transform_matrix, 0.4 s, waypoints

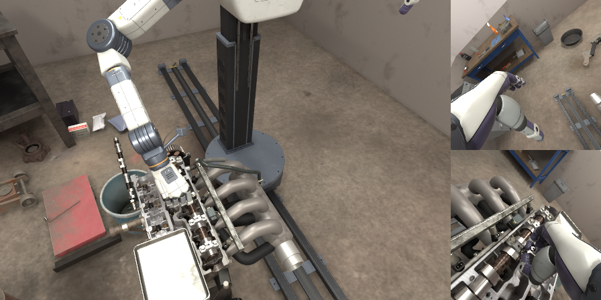R 433 -480 738, -1 0 -100, 97 26 -1, 0, tips 17 36 105, 19 57 106, 6 44 70, -10 40 62, -21 39 56. L 624 -13 1259, 0 0 -100, -100 0 0, 96, tips 15 12 123, 21 -106 124, 4 -106 125, -13 -107 122, -28 -104 102. Base. Camera 921 -563 1474, -61 29 -74, 44 90 -1
right matrix: -0.258 0.966 -0.011 0.433 0.966 0.258 0.001 -0.480 0.004 -0.010 -1.000 0.738; gripper: 0.000; thumb: 0.017 0.036 0.105; index: 0.019 0.057 0.106; middle: 0.006 0.044 0.070; ring: -0.010 0.040 0.062; little: -0.021 0.039 0.056
left matrix: 0.000 -1.000 0.000 0.624 -1.000 0.000 -0.001 -0.013 0.001 0.000 -1.000 1.259; gripper: 0.096; thumb: 0.015 0.012 0.123; index: 0.021 -0.106 0.124; middle: 0.004 -0.106 0.125; ring: -0.013 -0.107 0.122; little: -0.028 -0.104 0.102
base: 0.000 0.000 0.000

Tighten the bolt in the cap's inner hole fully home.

right matrix: 0.340 0.940 -0.001 0.433 0.940 -0.340 -0.001 -0.479 -0.001 -0.001 -1.000 0.737; thumb: 0.018 0.039 0.104; middle: 0.006 0.044 0.069; ring: -0.010 0.041 0.061; little: -0.021 0.040 0.056
left matrix: 0.000 -1.000 0.000 0.625 -1.000 0.000 0.000 -0.013 0.000 0.000 -1.000 1.257
